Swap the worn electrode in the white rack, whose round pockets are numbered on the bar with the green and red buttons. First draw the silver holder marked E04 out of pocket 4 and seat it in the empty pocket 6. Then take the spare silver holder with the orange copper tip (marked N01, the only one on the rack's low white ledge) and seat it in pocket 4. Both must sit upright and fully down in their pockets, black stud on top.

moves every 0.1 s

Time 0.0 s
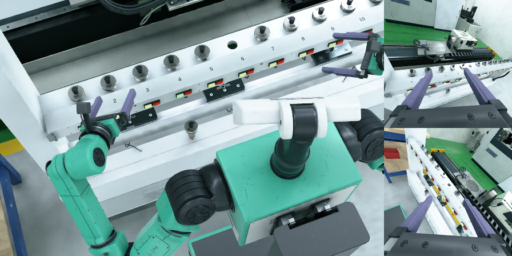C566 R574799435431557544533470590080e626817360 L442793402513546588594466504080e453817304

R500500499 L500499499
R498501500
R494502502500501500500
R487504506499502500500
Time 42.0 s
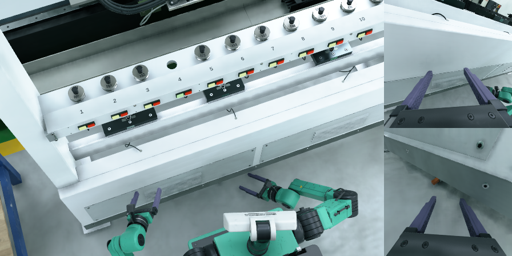C566 R536999445426545550556500583060e624997394 L442981402513546588594466504080e453999304

hold
R500500500
hold
Re499498505
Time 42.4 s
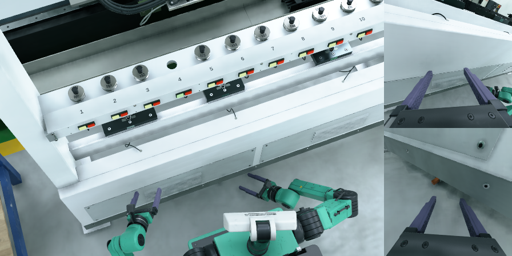C566 R536999445426545550556500583060e624997394 L442981402513546588594466504080e453999304

Re498495510
Re497494512
Re496494512
Re495493513
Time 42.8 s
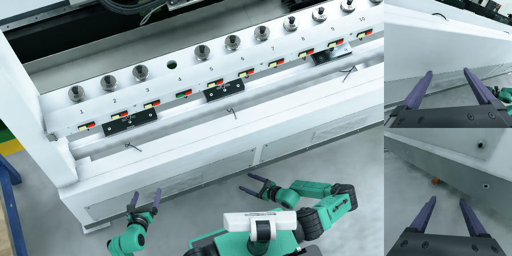C566 R536999445426546550556500583060e623995399 L442981402513546588594466504080e453999304

Re495493513
Re494494513
Re493493514
Re492493514
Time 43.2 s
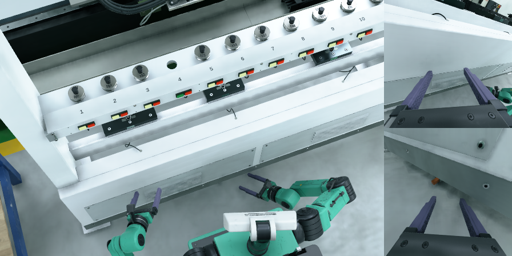C566 R536999445426545550556500583060e620992405 L442981402513546588594466504080e453999304

Re492492514
Re490493514
Re489493514
hold
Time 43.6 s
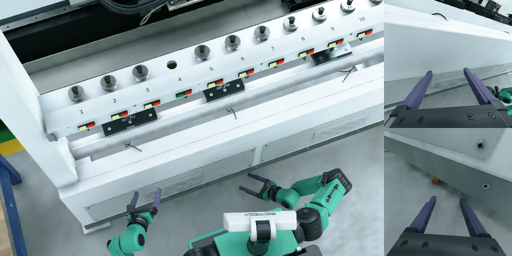C566 R536999445426545550556500583060e615988411 L442981402513546588594466504080e453999304

hold
hold
hold
R495500500
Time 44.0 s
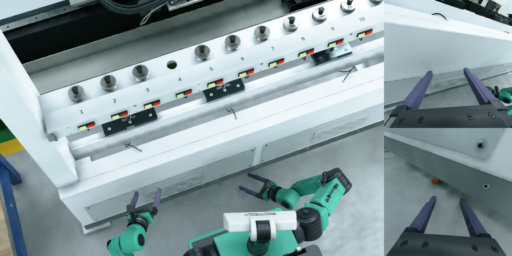C566 R536999445426545550556500583060e615988412 L442981402513546588594466504080e453999304

R490501500499501499500
R482502500499502499500
R475503500499503499504
R472504501499503499500
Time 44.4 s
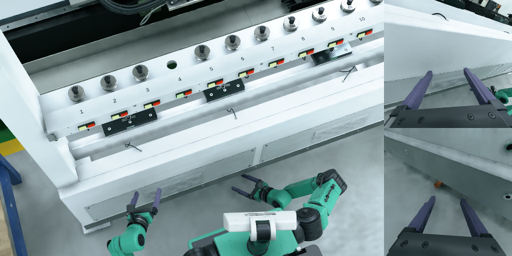C566 R529999445428547551558500581064e612992412 L442981402513546588594466504080e453999304

R471504500499503499500
R472504500499503498500
R473503501499504498496
R478502502500505499500
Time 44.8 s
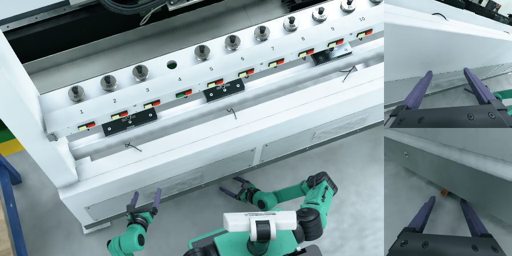C566 R515999445432550554563500578063e604998412 L442981402513546588594466504080e453999304

R484502503500507500490
R488501505500511500500e485511497
R491500506500513500500e484511497
R495500503500509500500e488505500
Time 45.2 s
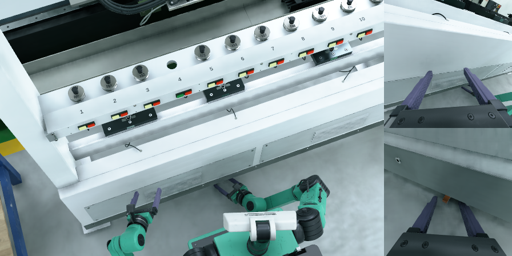C566 R510999447442550564574500567054e598999410 L442981402513546588594466504080e453999304

Re492498505
R500499500501501500495e493495507
R497500504500506500500e489501503
R494500507500512500500
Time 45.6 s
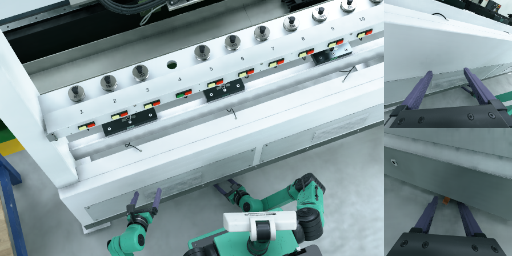C566 R508999448447550568579500562049e594999412 L442981402513546588594466504080e453999304

R495500504500510500500e486506498
Re490498504
R499499500500501500497e492494507
R499499502500502500500e492497504
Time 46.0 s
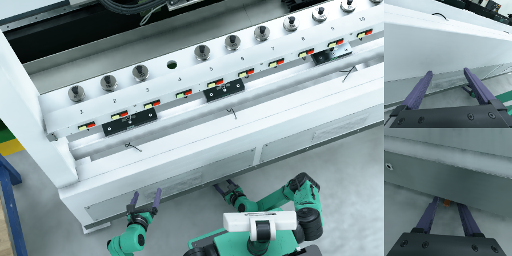C566 R507999449451550572583500556046e589999413 L442981402513546588594466504080e453999304

R497500503500505500500e491503499
R498500502500505500500e493504498
hold
R500499500
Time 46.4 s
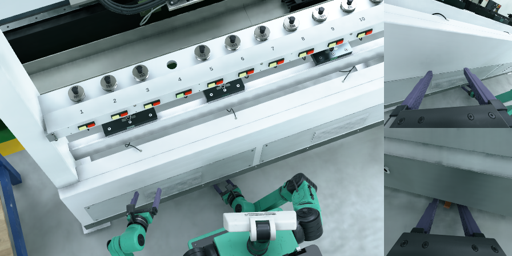C566 R507999450455550574586500552046e586999412 L442981402513546588594466504080e453999304

R500499500500500500460
R500499500500500500460
R500499500500500500463
hold
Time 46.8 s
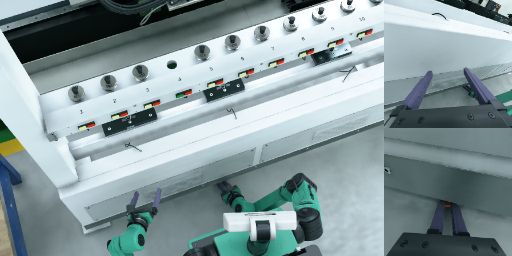C566 R507999449455550574586500552014e586999412 L442981402513546588594466504080e453999304

hold
hold
hold
hold
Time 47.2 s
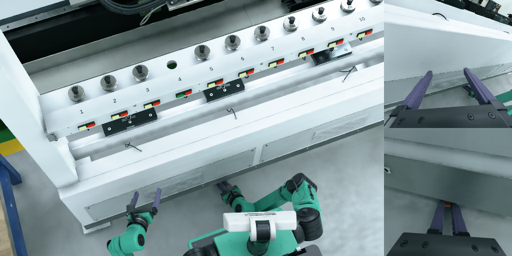C566 R507999450455550574585500552014e586999412 L442981402513546588594466504080e453999304

R501500501
hold
R501499501
hold
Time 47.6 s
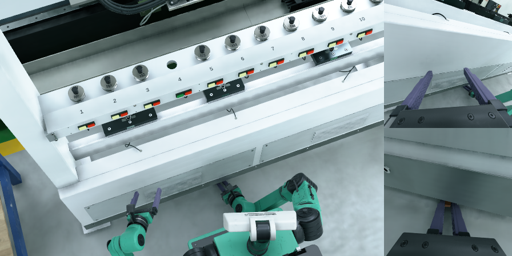C566 R507999450455550574585500552014e586999412 L442981402513546588594466504080e453999304

hold
hold
hold
hold
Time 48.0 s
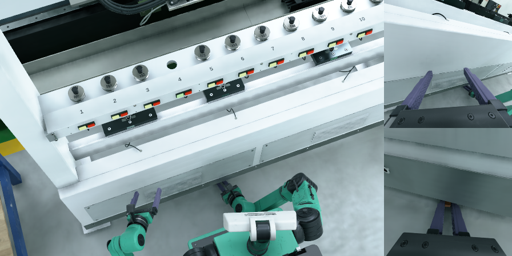C566 R507999450455550574585500552014e586999412 L442981402513546588594466504080e453999304

R503499500501497500500
R507499500501493500500e513497501
R511498498500489500500e522494501
R515498496500486500500e525489503
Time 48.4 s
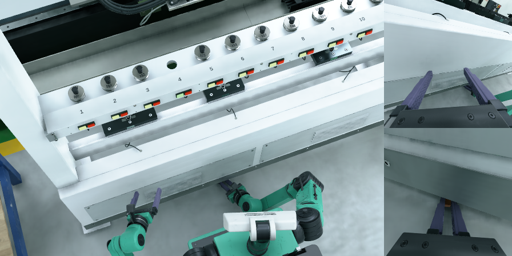C566 R511999449445550567577500563014e592999413 L442981402514546588594466504080e453999304

R518498496500485500500e525487502
R520498496500486500500e524488500
R525498496501486501500e524487499
R529498495501486501500e523485499
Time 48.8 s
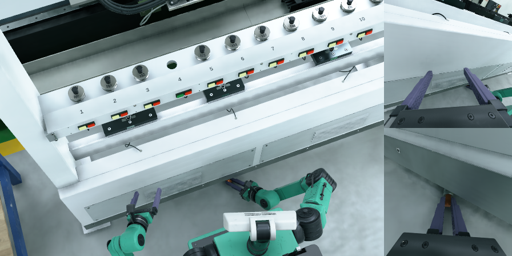C566 R519999447432550554563500578014e603995414 L442981402513546588594466504080e453999304

R531498496500487500500e520484500
R532498496500488500500e517484500
R533499496501488500500e515487499
R533499495501488500500e513487499
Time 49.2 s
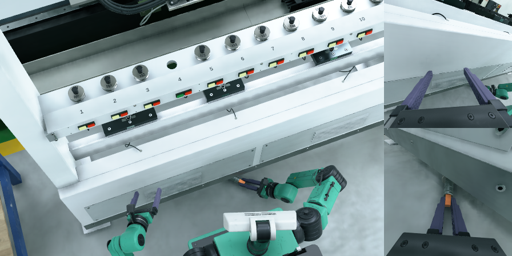C566 R535999445422550537543500590014e611988414 L442981402513546588594466504080e453999304

R533499494500488500500e511488499
R534499493500488500500e510490498
R533499491500487500500e507492499
R532499490500487499500
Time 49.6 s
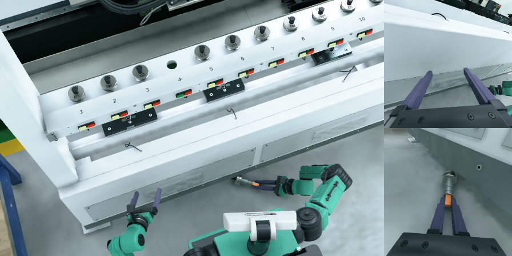C566 R550999442416550520523500597014e615984414 L442981402513546588594466504080e453999304

R532499488500487499500
R532500487500486500500
R531500485500486500500
R530500484500486499500
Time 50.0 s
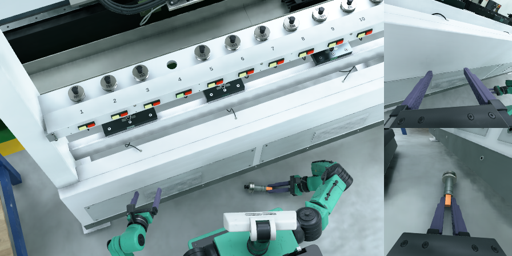C566 R565999436413549502502500600014e615983414 L442981402513546588594466504080e453999304

R531500483500486499500
R531501482500485499500
R530501482500486500500
R527501484500487499500
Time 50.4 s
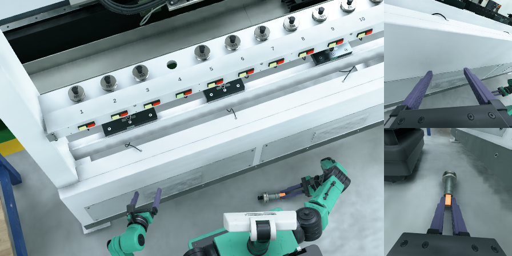C566 R579999429415549483480500598014e614987413 L442981402513546588594466504080e453999304

R521500488500490499500
R513501492500494499500
R506501496500497499500
hold
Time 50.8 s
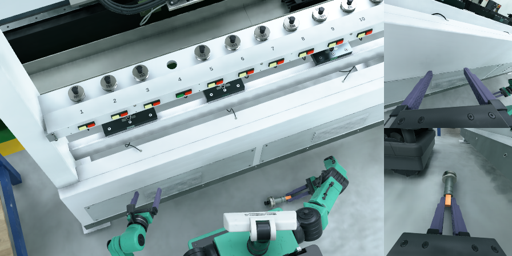C566 R583999426416549476473500596014e613989413 L442981402513546588594466504080e453999304

hold
hold
hold
hold
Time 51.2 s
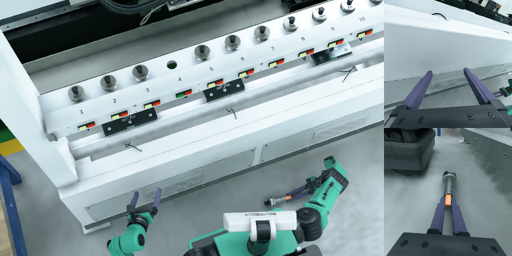C566 R583999426416549476473500596014e613989413 L442981402513546588594466504080e453999304

R501501500500499499531
R501502500
hold
R499499501501501500505
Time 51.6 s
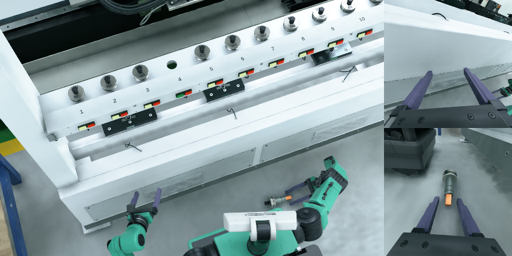C566 R584999426417550476472500596045e612990413 L442981402513546588594466504080e453999304

R502494499500504500500
R505489498500507501507
R504485497500512502500
R500482497500515503508
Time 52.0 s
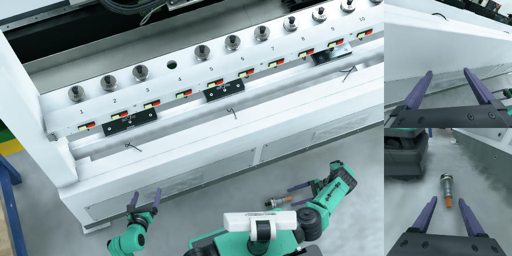C566 R585999425413548488487500599063e619984411 L442981402513546588594466504080e453999304

R492481500501516503500
R484482503502517503509
R475482507502517503500e523483478
R468482512503516501508e520486478
